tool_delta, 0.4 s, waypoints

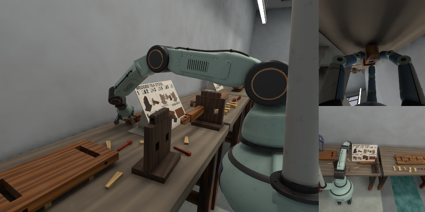R -172 360 1075, 17 70 69, -61 -47 63, 40, tips 0 -27 147, 25 15 146, -24 14 147. Base. Camera 399, 1 25 97, 100 -4 0

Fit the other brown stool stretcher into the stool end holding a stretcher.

R500500500500500500483t500509498i491494498m511494497
